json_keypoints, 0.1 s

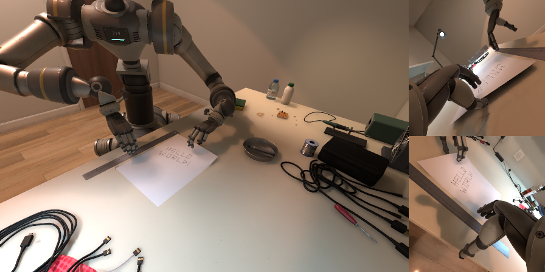R 528 50 779, -7 -6 -100, 71 69 -9, 81, tips 13 -10 103, 18 89 104, 3 90 106, -10 90 102, -23 87 86. L 523 297 764, 35 -35 -87, -60 62 -50, 32, tips 13 -17 105, 20 -62 105, 5 -61 105, -8 -34 56, -17 -33 50. Camera 1106 242 1202, -82 13 -56, 10 99 7
{"right": {"points": [536.4, 57.3, 898.4, 492.2, 14.8, 783.7, 564.0, 84.6, 774.2], "thumb": [12.7, -10.2, 103.1], "index": [17.7, 89.2, 104.2], "middle": [3.0, 89.8, 105.5], "ring": [-10.4, 90.3, 101.8], "little": [-23.1, 86.7, 86.4]}, "left": {"points": [481.4, 339.8, 867.8, 507.3, 313.4, 750.7, 538.6, 281.1, 776.4], "thumb": [12.9, -17.0, 104.7], "index": [19.9, -61.9, 105.5], "middle": [5.3, -60.6, 105.2], "ring": [-8.3, -33.7, 55.8], "little": [-17.4, -32.6, 50.0]}}

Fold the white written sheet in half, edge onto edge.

{"right": {"points": [534.1, 48.8, 894.4, 489.2, 5.2, 780.4, 560.9, 75.0, 769.8], "thumb": [12.7, -10.3, 103.1], "index": [17.6, 88.8, 104.6], "middle": [3.0, 89.3, 105.5], "ring": [-10.4, 90.5, 101.8], "little": [-23.3, 87.9, 85.6]}, "left": {"points": [480.3, 340.6, 866.3, 508.1, 312.1, 750.8, 535.3, 283.9, 773.2], "thumb": [12.9, -20.9, 104.2], "index": [19.9, -58.6, 105.5], "middle": [5.3, -58.7, 105.2], "ring": [-8.2, -33.5, 55.7], "little": [-17.1, -32.7, 50.1]}}
